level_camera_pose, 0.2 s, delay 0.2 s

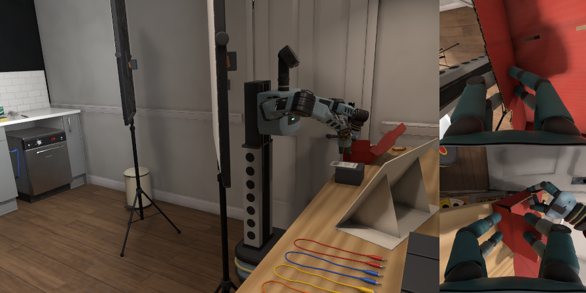R 652 474 1705, 37 64 67, 32 -77 56, 35, tips 19 -26 131, 19 26 131, -19 26 131, -19 -26 131. L 708 537 1883, -29 94 18, 78 33 -53, 0, tips 19 0 129, 19 -12 132, -19 -5 129, -19 9 129. Base. Camera 1392, -1 25 97, 100 4 0
R663618676537564567532423556035t500500500i500500500m500500500r500500500 L677634721471594518578533447000t500500500i500500500m500500500r500500500 B500500500

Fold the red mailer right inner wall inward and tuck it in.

R656618679528564571524424560033i500498500 L676635721471594520575535444000t499484490i500544463m500532473r500465478
